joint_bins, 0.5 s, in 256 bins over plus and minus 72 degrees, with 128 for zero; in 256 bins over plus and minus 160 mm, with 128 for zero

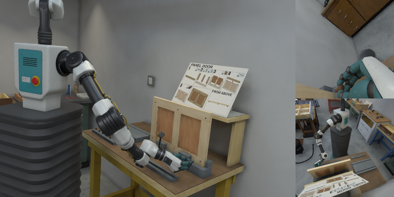R joints -34 46 74 -38 -58 -131, 209 -714 83, 73 -66 -18, -68 -67 -31, 0, tips 14 37 124, 25 56 126, 6 48 124, -10 43 56, -22 42 51. Torso joints 460. Base. Camera -957 -892 607, 92 34 -19, 36 -93 8

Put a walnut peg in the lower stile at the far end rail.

144 126 96 89 151 144 0 128 128 128 128 128 128 128 128 128 128 128 128 128 128 128 128 128 128 128
